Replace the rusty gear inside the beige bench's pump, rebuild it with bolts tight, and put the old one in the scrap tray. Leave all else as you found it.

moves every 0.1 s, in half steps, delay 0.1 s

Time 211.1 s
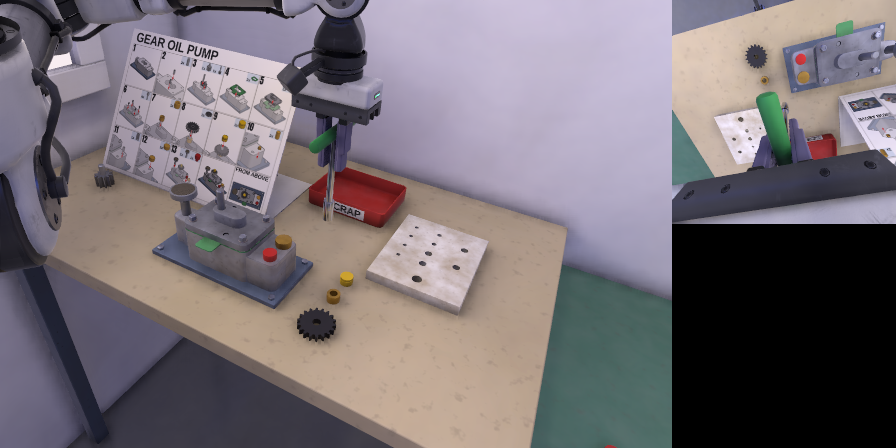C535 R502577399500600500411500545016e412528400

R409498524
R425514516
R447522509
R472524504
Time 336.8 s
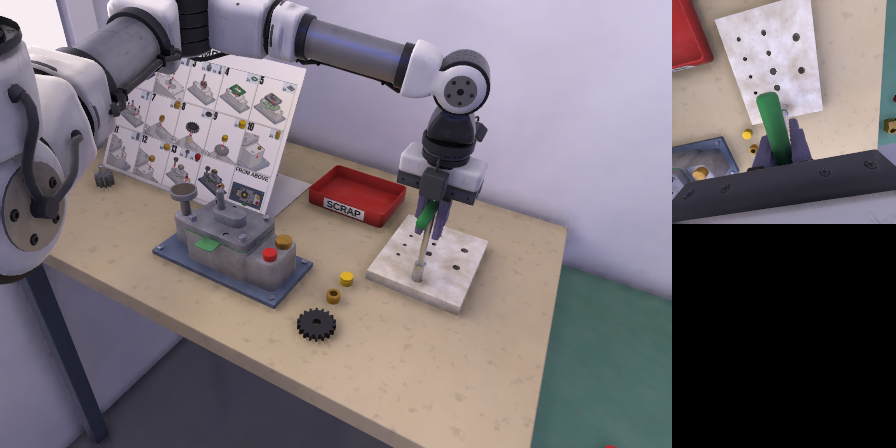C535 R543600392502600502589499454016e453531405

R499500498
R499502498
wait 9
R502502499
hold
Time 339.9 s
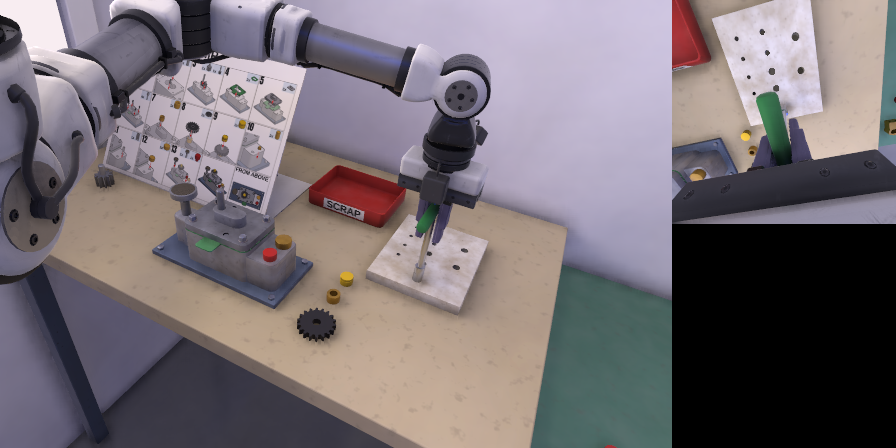C535 R543602391502600502589499454016e454532405

R500506500
R500506500
R502506499
R500506500
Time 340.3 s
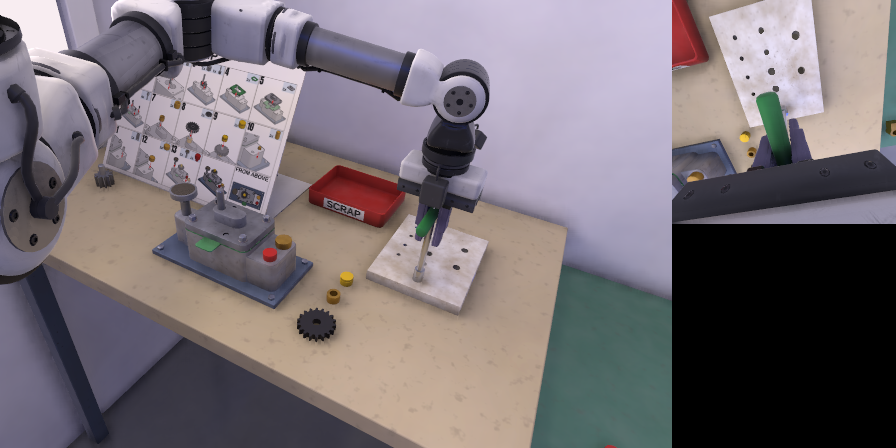C535 R543603391502600502589499454016e454532405

R500506500
R500506500
R500506500
R500500500
hold
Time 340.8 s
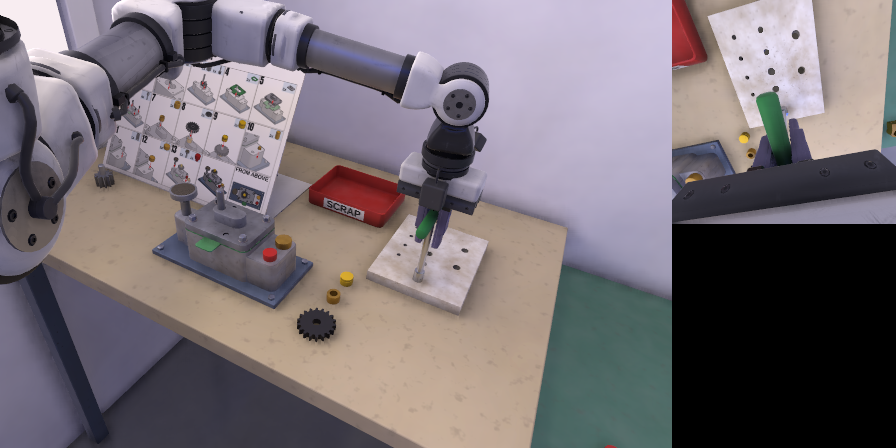C535 R544604391502600502589499454016e454533405

hold
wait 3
R498500501500500500518
hold
hold
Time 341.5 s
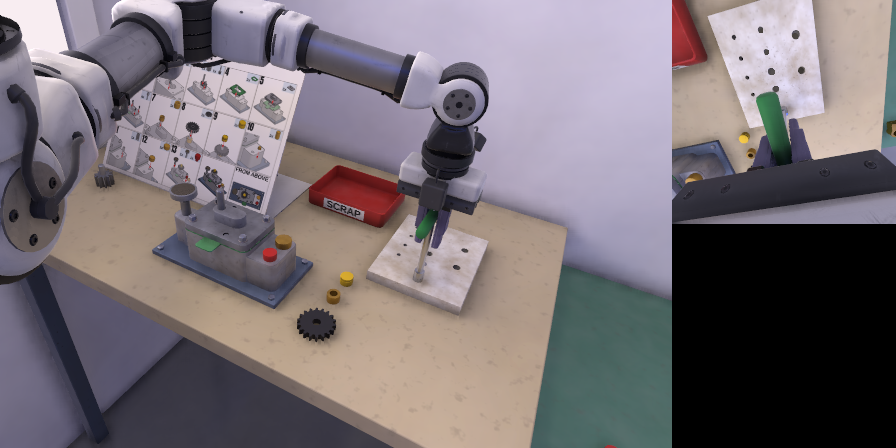C535 R543604391502600502589499454016e454533405

R499500498
hold
R500500500
hold
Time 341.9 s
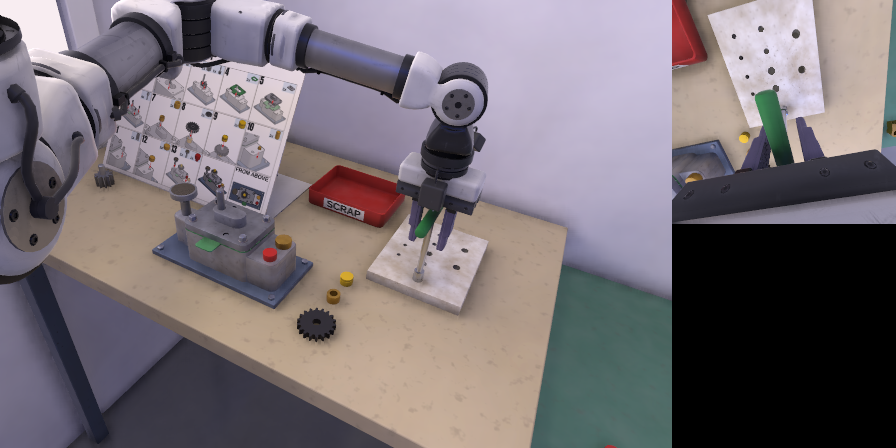C535 R543604391502600502589499454034e454533405

hold
hold
hold
R500490500
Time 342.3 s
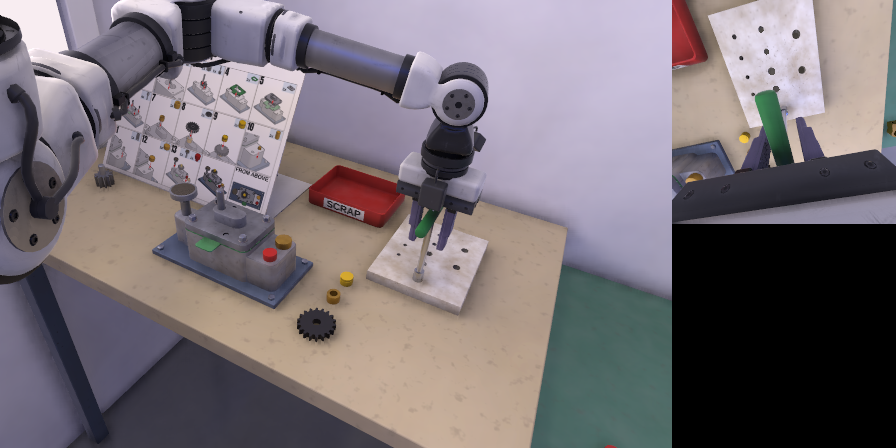C535 R543604391502600502589499454034e454533405

R500476500
R501454502
R499438503
R497422502
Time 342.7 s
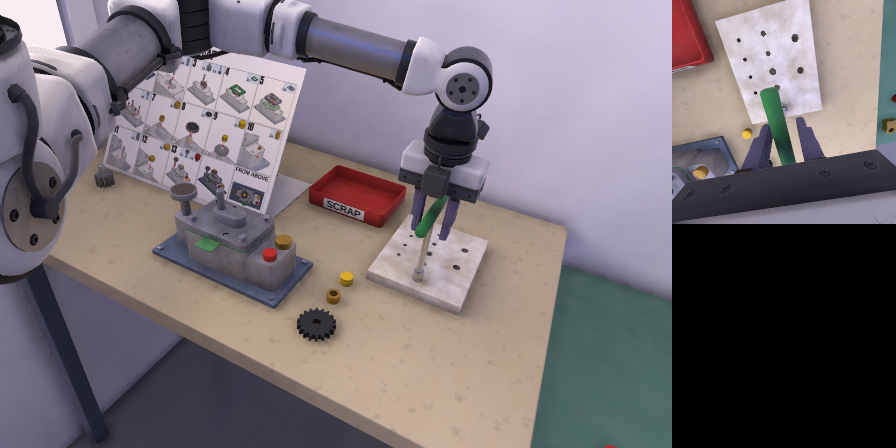C535 R543598392502600502589499454034e454530404

R488418503500500500503
R457442506
R425474512498500501497
R402498516
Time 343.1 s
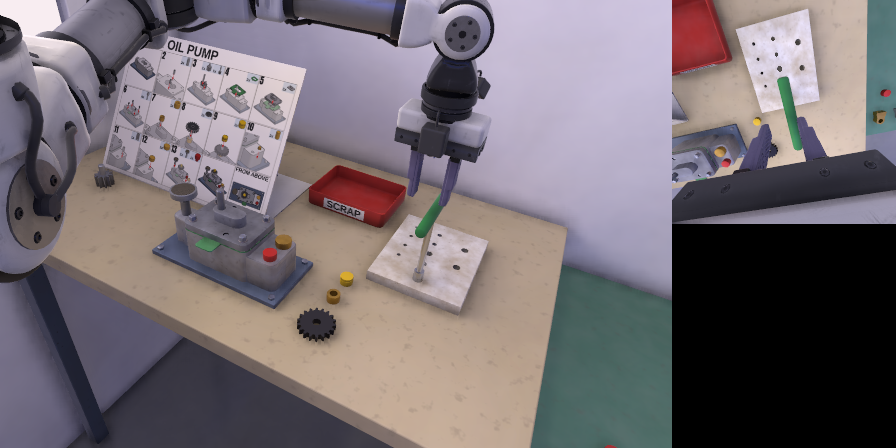C535 R538584392502600502589499454037e449523403

R395506521498500501492
R392506520498500501500
R395504521497500502497
R395506521e397512482
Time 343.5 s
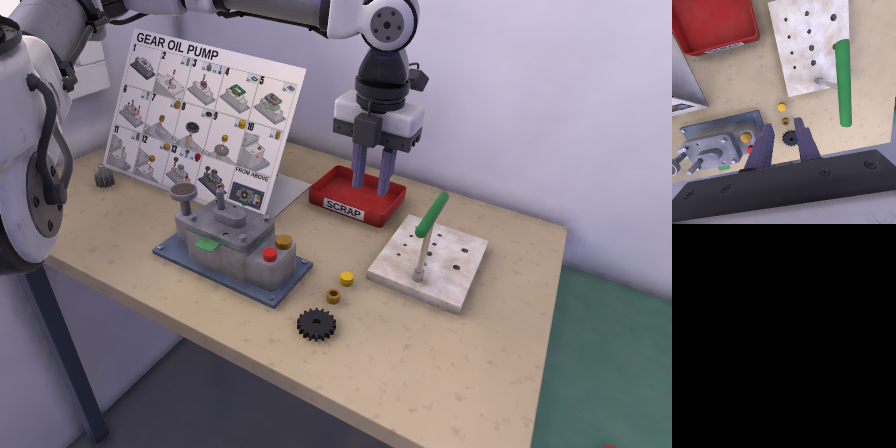C535 R516585396502600501589499454027e428522403

R394512519
R397524519499500503500
R403536518499500503496
R408550519
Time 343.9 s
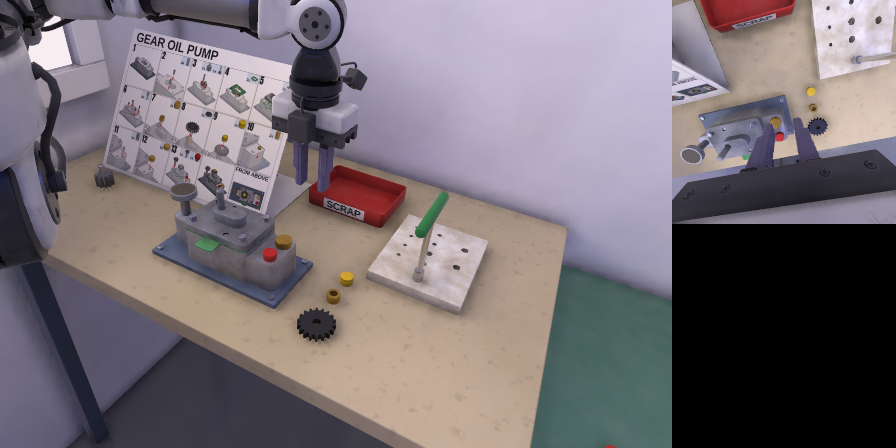C535 R495588400501600500589499454023e407525398

R416558520
R440556514
R466550507
R488536503
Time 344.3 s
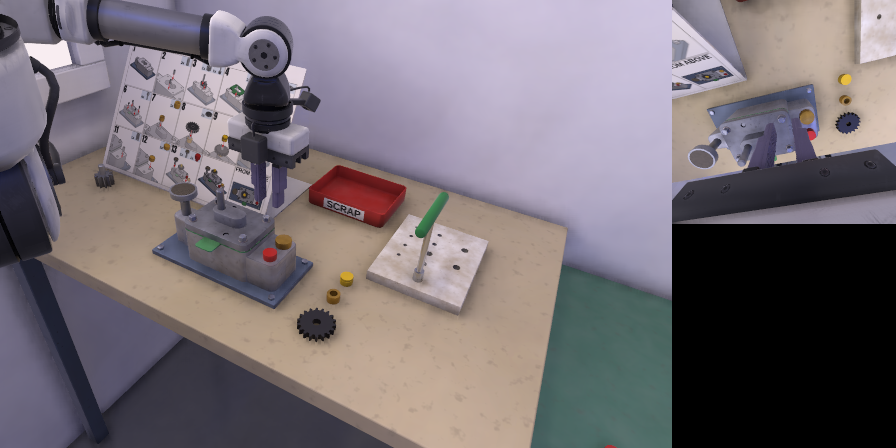C535 R480599403501600500589499454023e392530391

R496524500
R498512501
R500506500
R500504500
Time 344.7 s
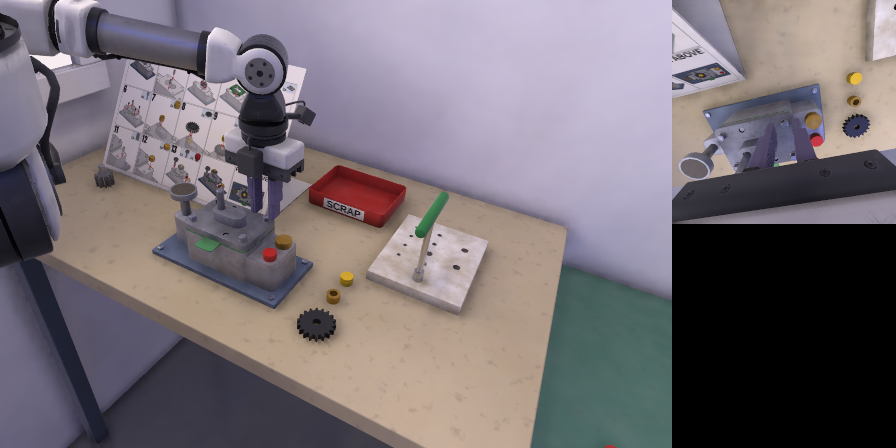C535 R479604403500600500589500454023e391533391

R502504499
R502504499
hold
R500502500
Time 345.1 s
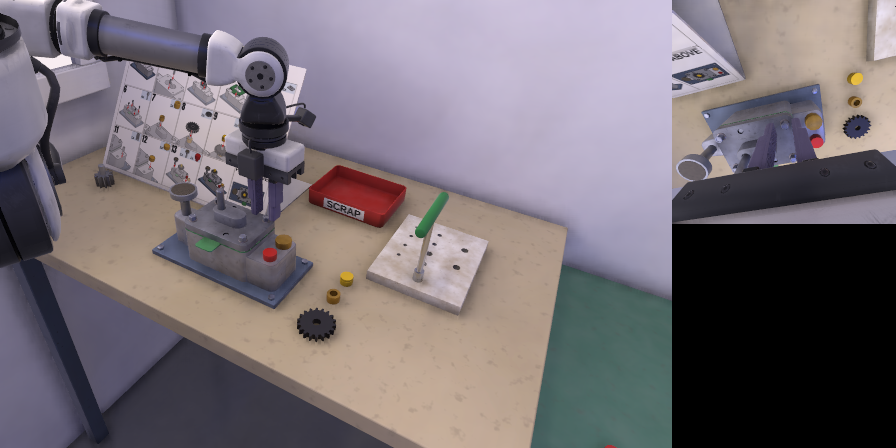C535 R480605403500600500589500454023e391533391

R500502500
hold
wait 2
R500502500500500500508
R502504499500500500505
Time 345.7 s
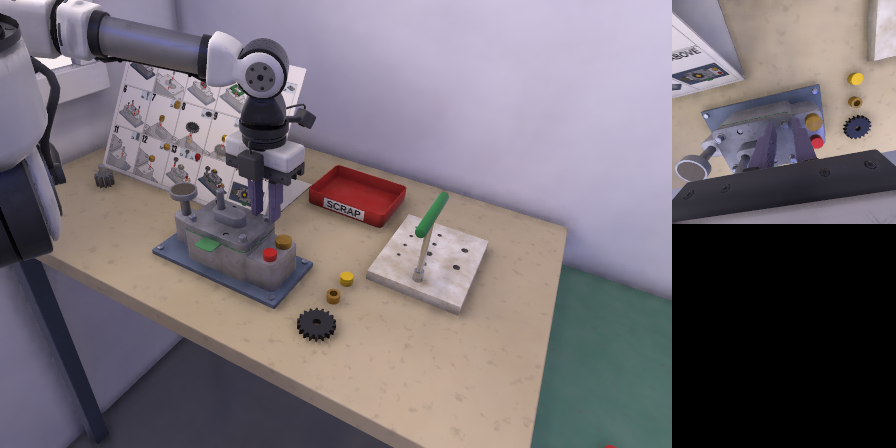C535 R480605403500600500589500454023e391533391

R502506499
hold
R500504500
R500504500500500500494
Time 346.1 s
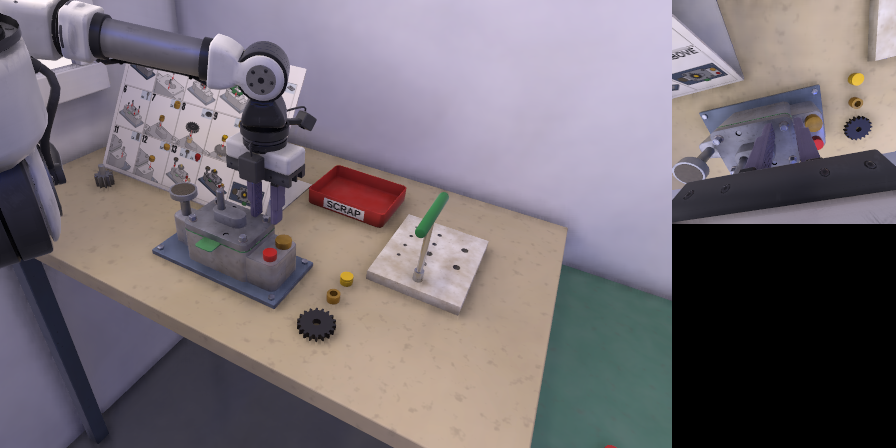C535 R480606403500600500589500454028e391533391

R500504500
R500504500500500500496
R500504500
R497504499
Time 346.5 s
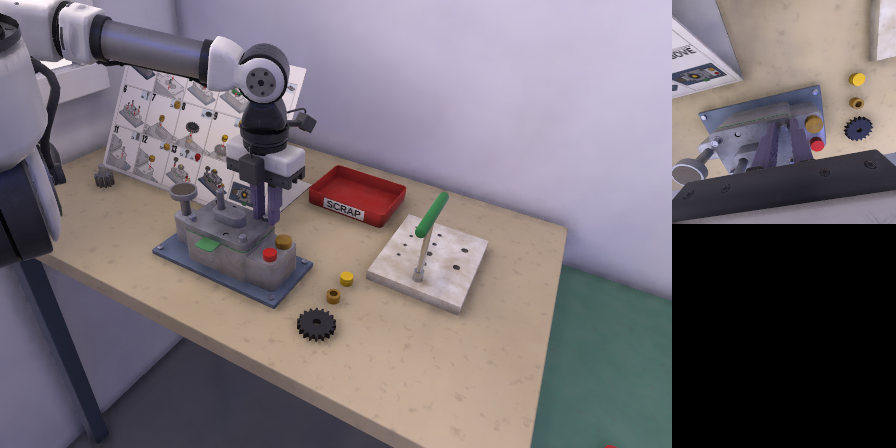C535 R480607403500600500589500454018e391534392

hold
hold
hold
R500500500500500500497
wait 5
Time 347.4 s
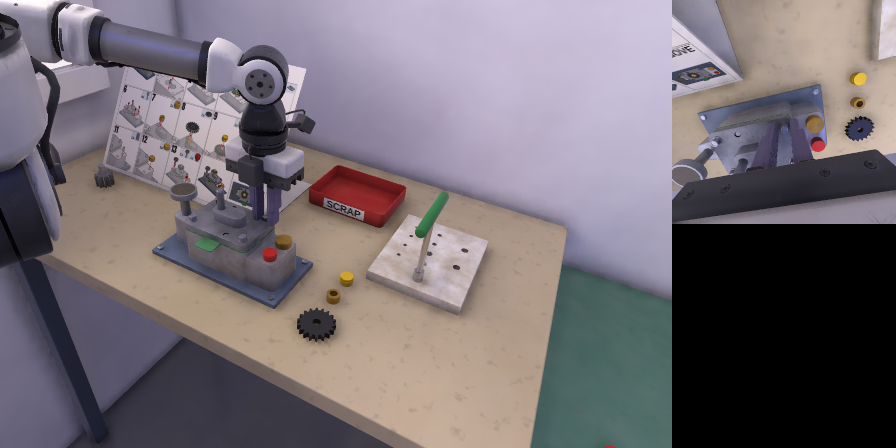C535 R480607403500600500589500454018e391534391

hold
R500500500500500500497
hold
R500500500500500500497
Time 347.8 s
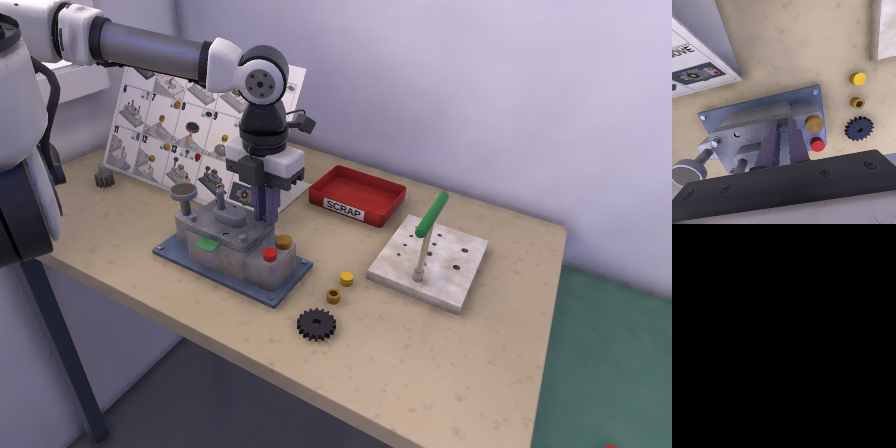C535 R480607403500600500589500454012e391534391

hold
R500502500500500500497
hold
hold
hold
R500500500
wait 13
R500500500500494500500
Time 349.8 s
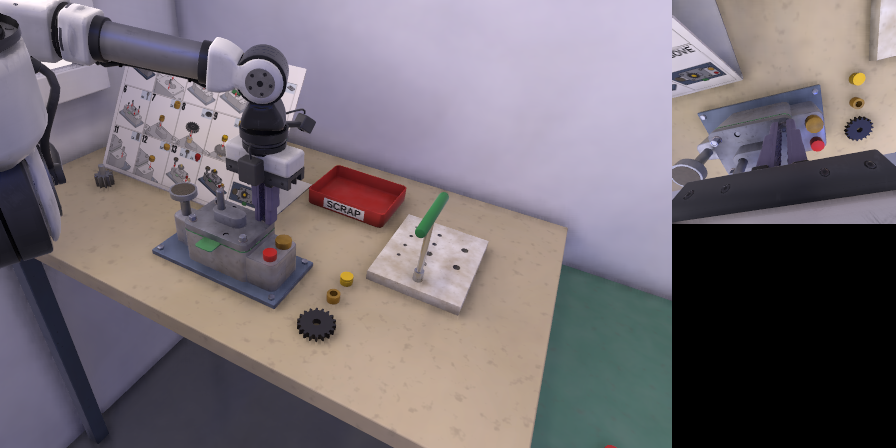C535 R480607403501600500589500454009e391534391

R500500500500480500500
R500500500500470500500
R500500500500468500500
R500500500500468500500
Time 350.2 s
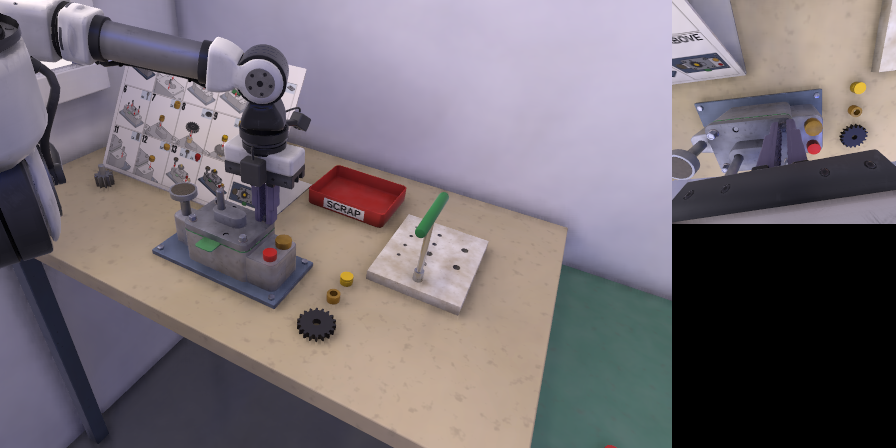C535 R480607403501600500595500467009e391534391

R500500500500468500500
R500500500500466500500
R500500500500466500500
R500500500500468500500
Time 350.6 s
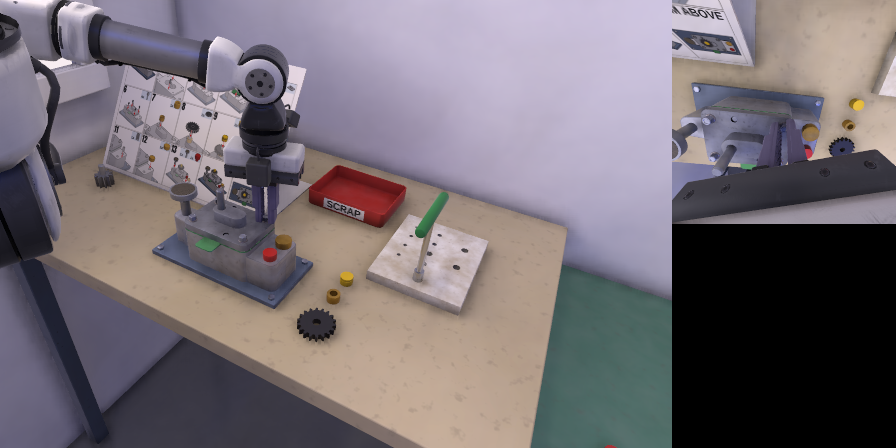C535 R480607403501600500600499490009e391533391

R500500500500468500500
R500500500500468500500
R500500500500468500500
R500500500500468500500
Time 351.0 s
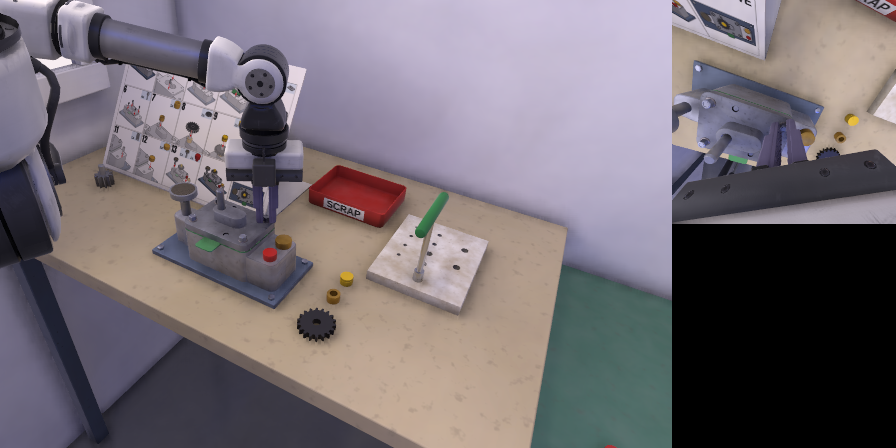C535 R480607403500600500599499513009e391533391

R500500500500466500500
R500500500500466500500
R500500500498468501500
R500500500498468501500
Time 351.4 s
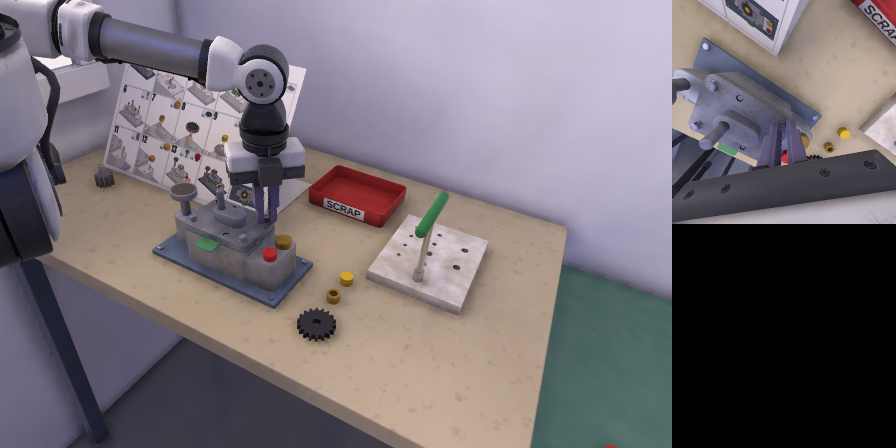C535 R480607403500600500593500536009e391532391

R498500501500468500500
R500500500500474500500
hold
R500500500500496500500
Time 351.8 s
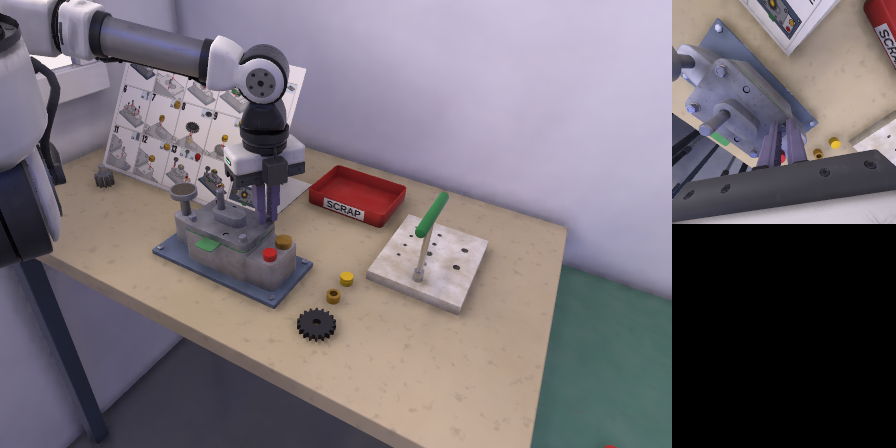C535 R480607403500600500584500554009e392532391

hold
hold
R498500501500490500500
R498500501500472500500
R500500500500458500500
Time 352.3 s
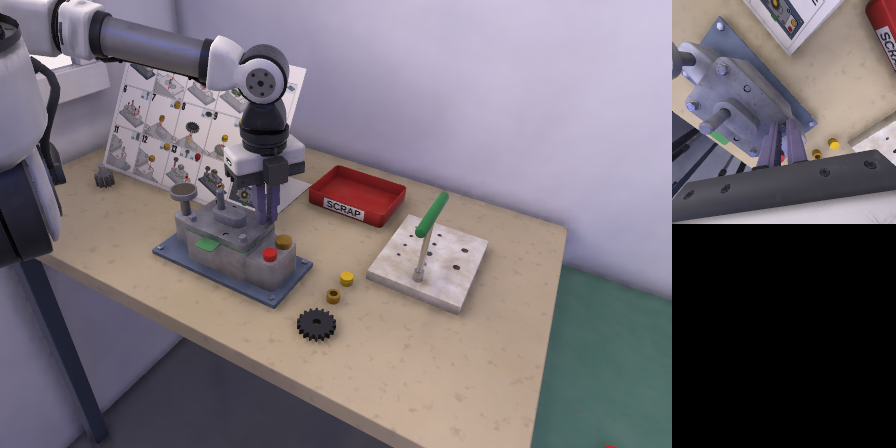C535 R480607403500600500583500556009e392532391

R500500500500452500500
R500500500500450500500
R500500500500450500500
R498500501500460500500
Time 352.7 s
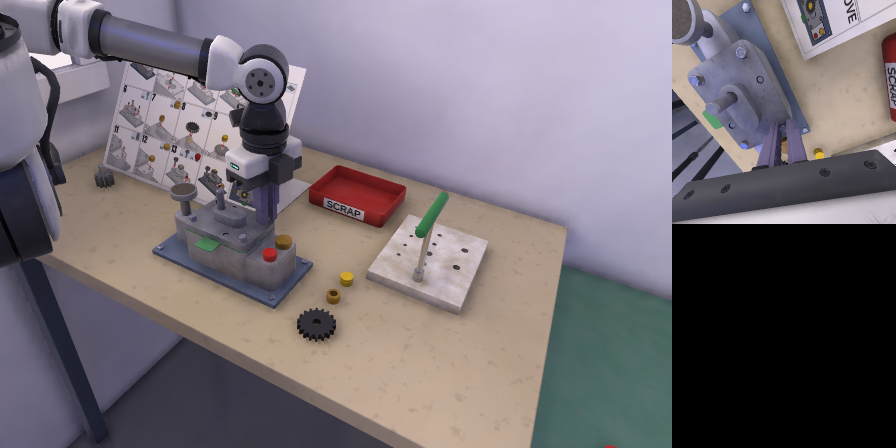C535 R480607403501600500561500579009e392531391

hold
hold
hold
R500500500500500500507
hold
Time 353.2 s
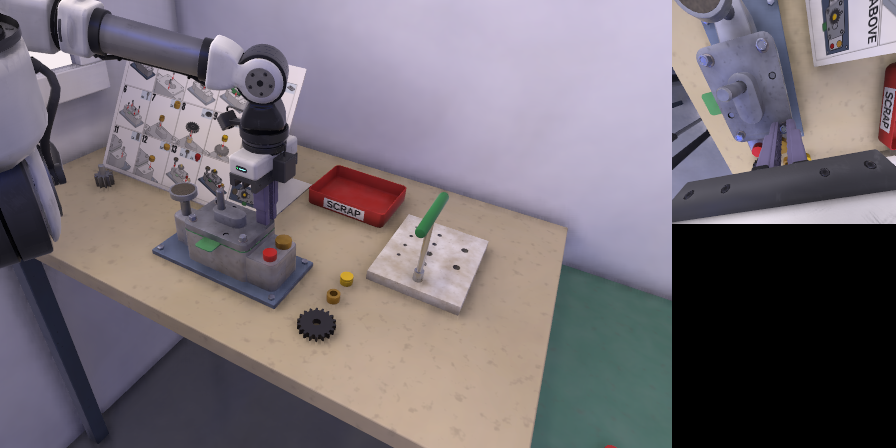C535 R480607403501600500546500589009e392530391

hold
hold
hold
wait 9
R500500500500514500500
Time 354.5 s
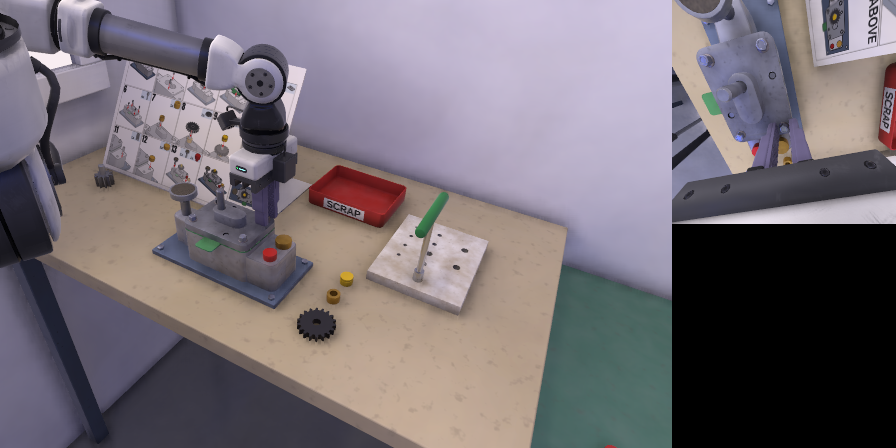C535 R480607403501600500546500589016e392530391

R500500500500538500500
R500500500500558500500
R500500500500566500500
R500500500500566500500
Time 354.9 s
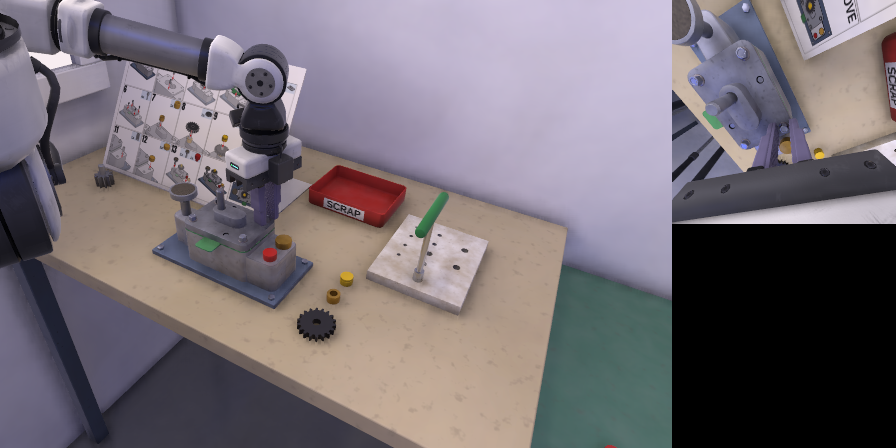C535 R480607403501600500569500572016e392531391

R500500500500566500500
R500500500500566500500
R500500500500566500500
R500500500500564500500
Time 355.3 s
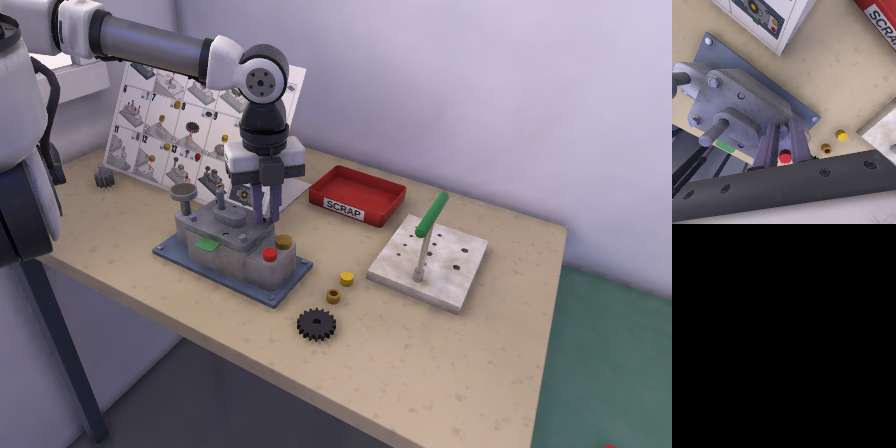C535 R480607403500600500594500533016e392531391

R500500500500564500500
R500500500500566500500
R498500501500566500500
R500500500500566500500
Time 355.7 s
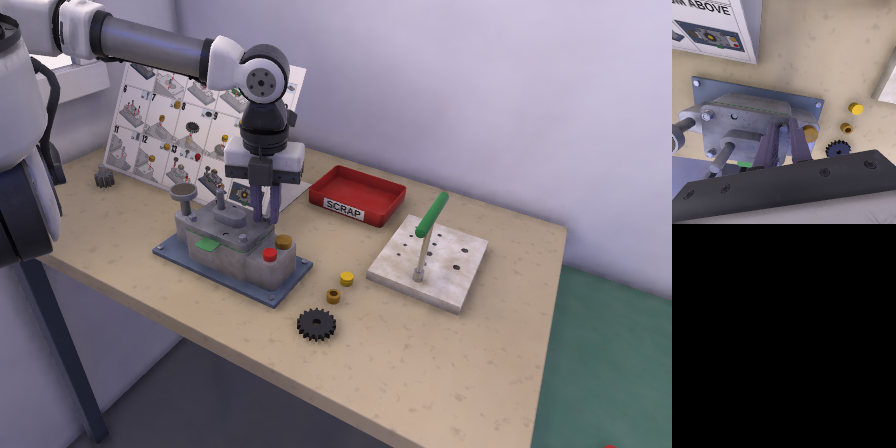C535 R480607403500600499599500487016e392532391

R500500500500566500500
R500500500499566498500
R500500500499566498500
R500500500500564500500
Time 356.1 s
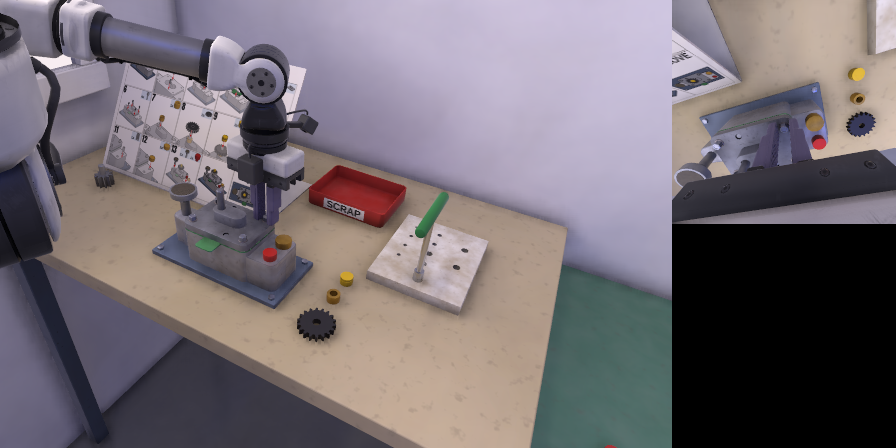C535 R480607403500600499583499444016e392532391

R502500499502566499500
R500500500500566500500
R500500500500566500500
R500500500500564500500
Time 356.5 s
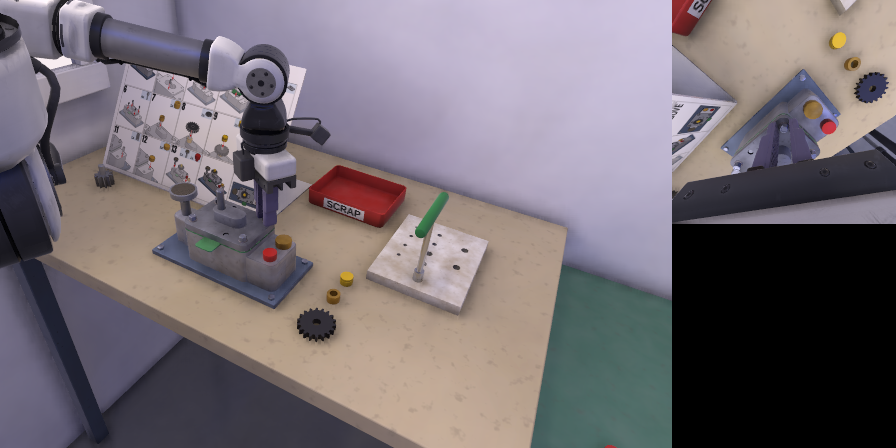C535 R480607403500600499549499413016e391533391

R500500500500566500500
R498500501500566500500
R498500501500566500500
R500500500500564500500
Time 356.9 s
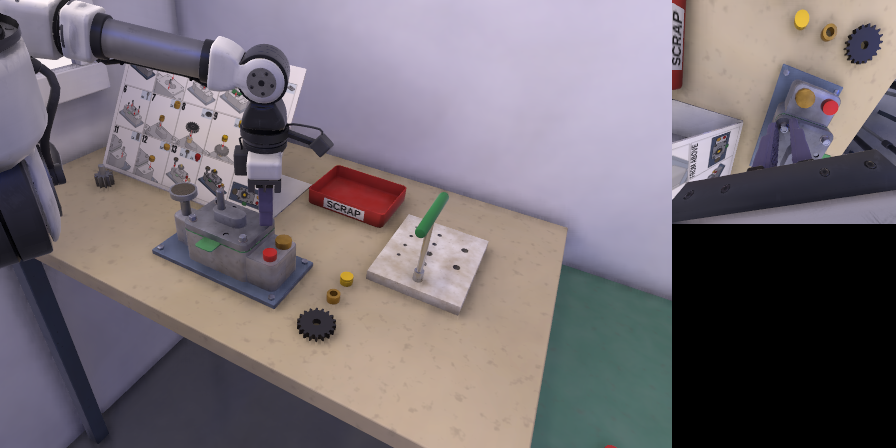C535 R480607403500600499505500400016e392533392

R500500500500564500500
R500500500500566500500
R500500500500552500500
R500500500500528500500
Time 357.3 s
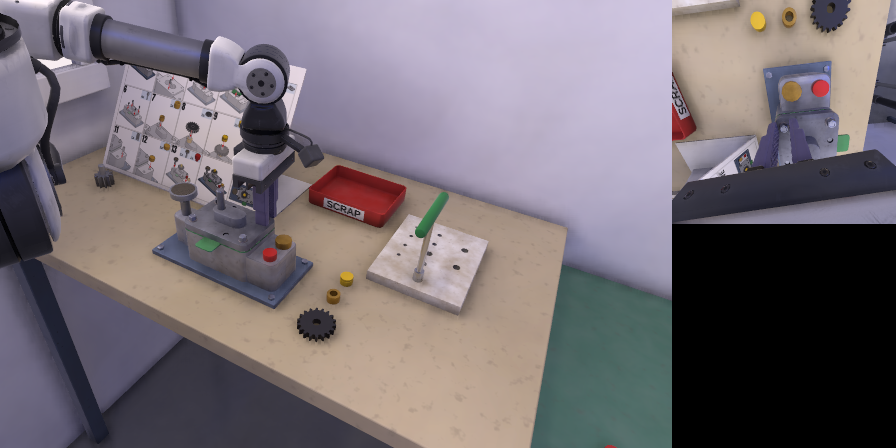C535 R480607403500600500460500408016e391533392

hold
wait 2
R502500499
hold
hold
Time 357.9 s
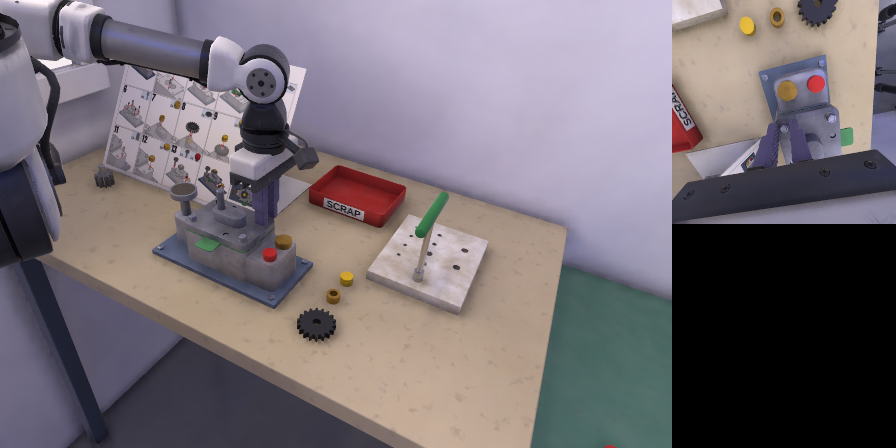C535 R480607403500600500454500411016e392533392

hold
R500500500500500500497
hold
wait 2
R500500500500500500497
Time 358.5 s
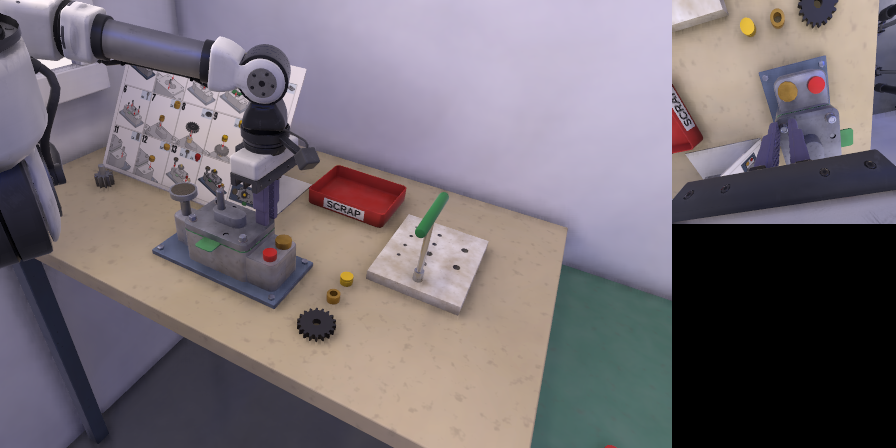C535 R480607403500600500454500411013e392533392

hold
R500500500500500500497
hold
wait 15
R500500500500482500500
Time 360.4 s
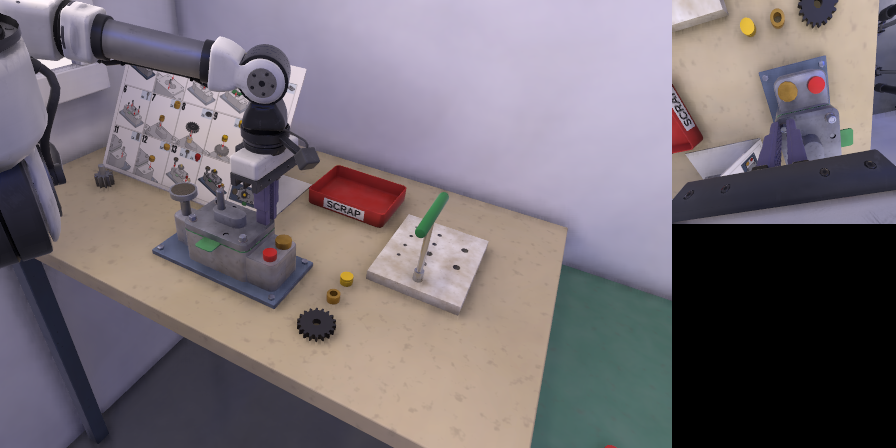C535 R480607403500600500454500411009e392533392

R500500500500450500500
R498500501500424500500
R499500503500416500500
R499500503500416500500
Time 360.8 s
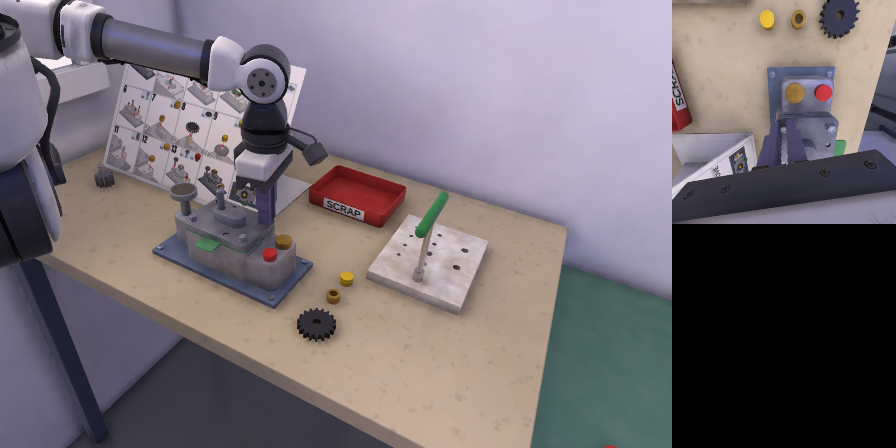C535 R480607403500600500482500402009e392533392

R501500502500416500500
R500500500500414500500
R500500500500414500500
R500500500500416500500
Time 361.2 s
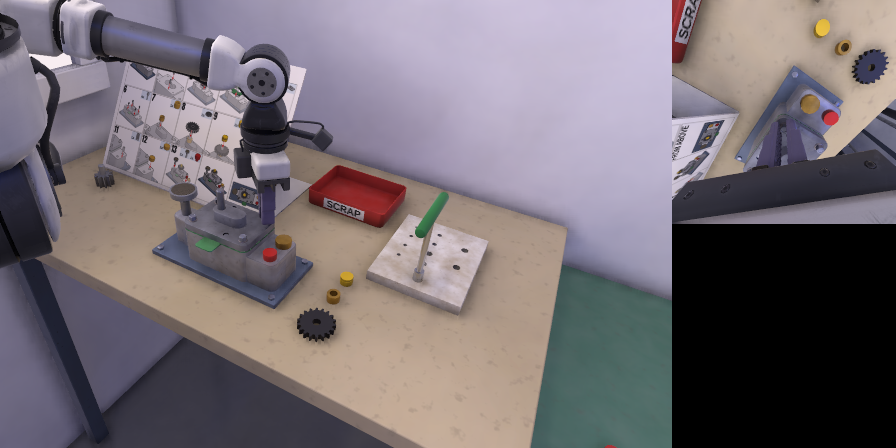C535 R480607403500600499541499409009e392531392

R500500500500416500500
R500500500500416500500
R500500500500416500500
R500500500500416500500
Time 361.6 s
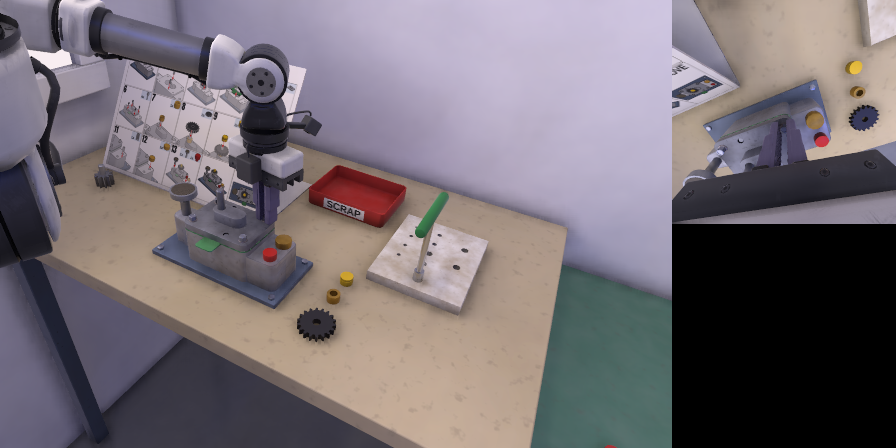C535 R480607403500600499585499447009e392530391

R500500500500414500500
R500500500500414500500
R500500500500416500500
R500500500498416501500
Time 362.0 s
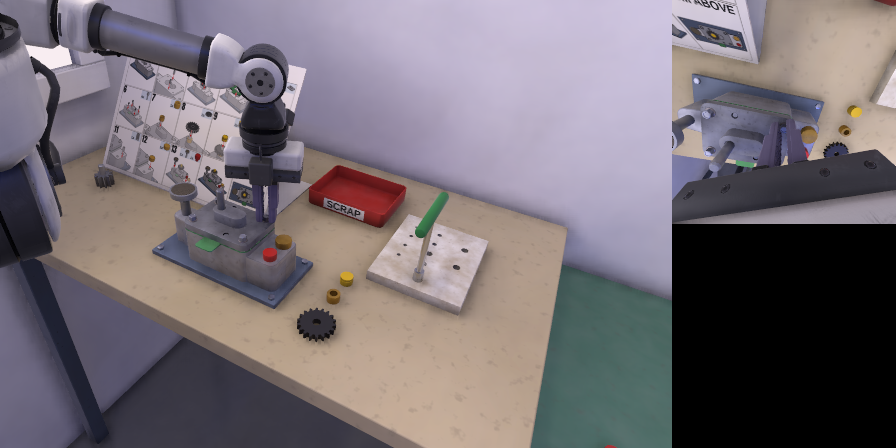C535 R480607403501600500600499505009e392528391

R500500500498416501500
R500500500500416500500
R500500500500416500500
R500500500500414500500
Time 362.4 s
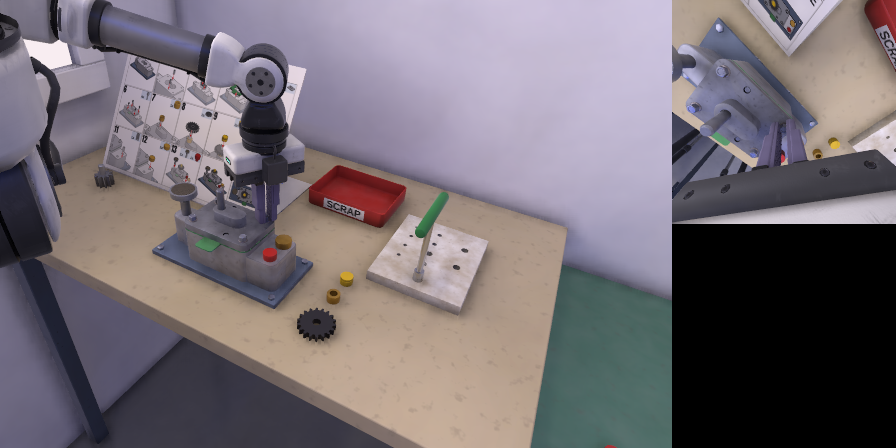C535 R480607403501600500580500560009e393526391

R500500500500432500500
R500500500500464500500
hold
hold
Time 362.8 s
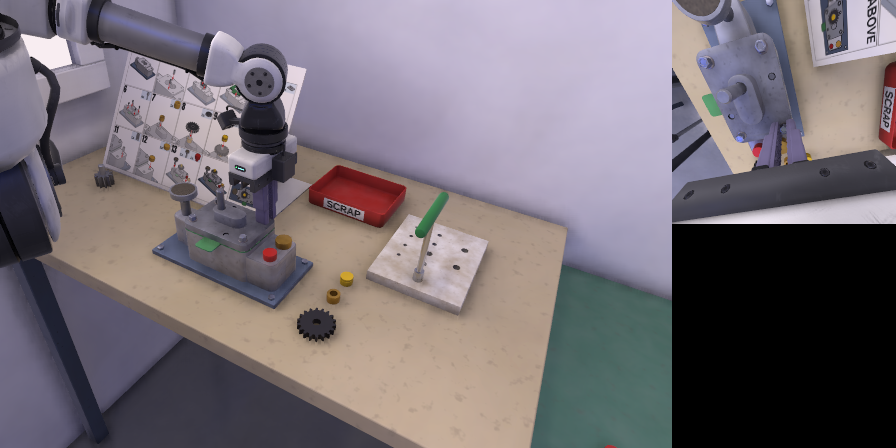C535 R480607403501600500546500589009e393524391

R500500500500500500500
hold
R500498500
hold
R500500500
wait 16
R500500500500500500507
hold
hold
hold
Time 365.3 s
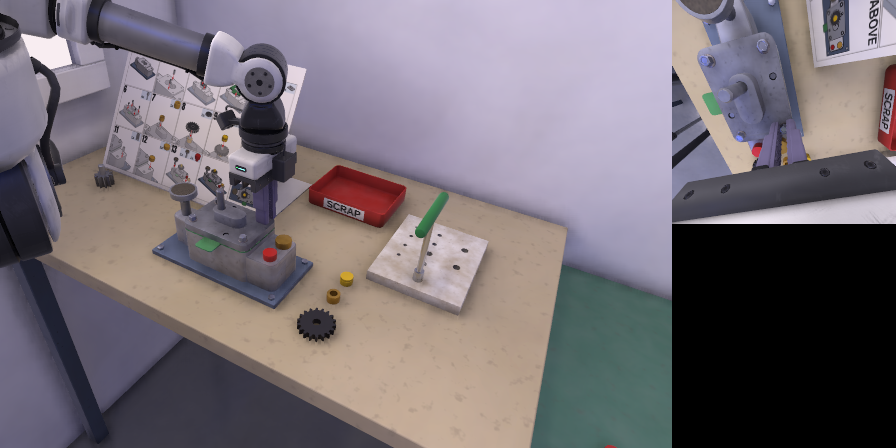C535 R480607403501600500545500589013e393524391

hold
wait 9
R500500500500506500500
R500500500500528500500
R500500500500552500500
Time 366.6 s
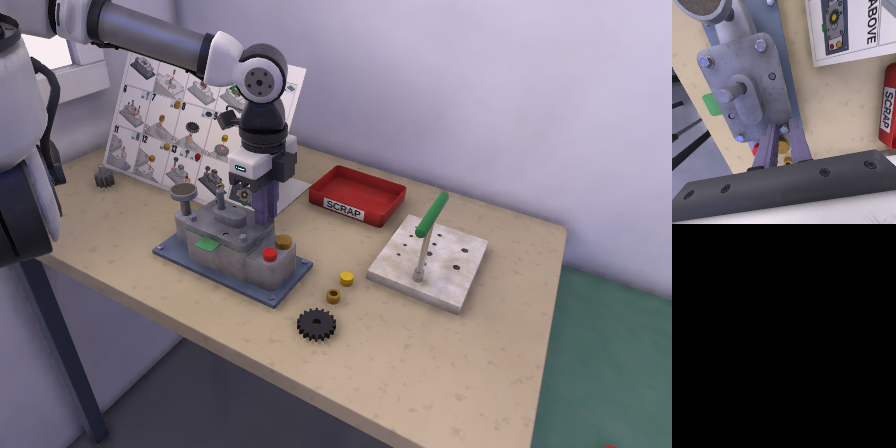C535 R480607403501600500548500588016e393524391

R500500500500564500500
R502500499500566500500
R502500499500566500500
R500500500500566500500
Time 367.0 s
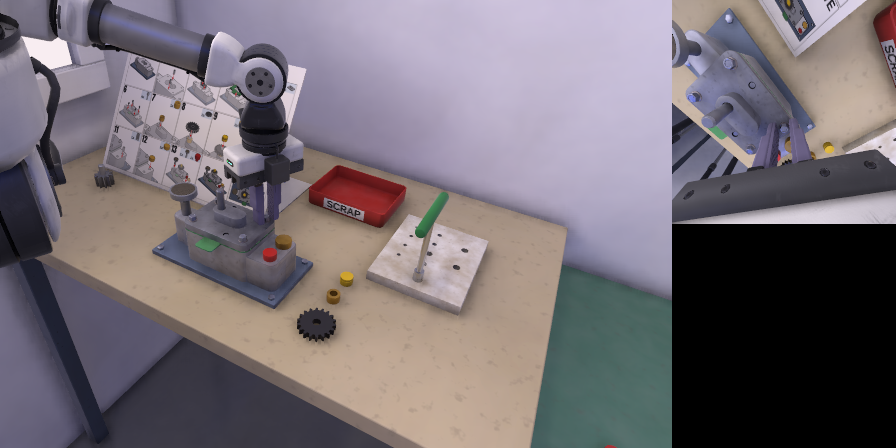C535 R480607403501600499581500559016e393525391

R500500500500566500500
R500500500500564500500
R500500500500564500500
R500500500500566500500
